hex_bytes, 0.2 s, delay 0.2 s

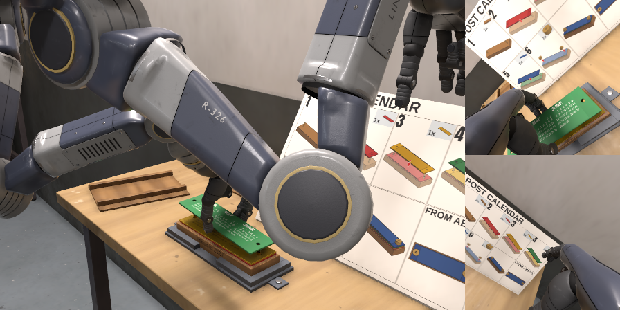R 238 118 566, 0 100 0, 77 0 63, 96, tips 15 -12 123, 24 105 124, 6 106 125, -10 40 66, -22 39 60. L -14 378 740, -8 99 6, -78 -2 -63, 53, tips 15 -10 125, 24 -78 126, 6 -78 125, -10 -40 62, -21 -39 56. Base. Camera 441, 0 33 94, 100 1 0

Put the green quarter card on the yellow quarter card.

8008008008008008000008008008008008008008008008008008008008008008007F58018028008008009AB800800800800800800800800800800800800800800800800800800
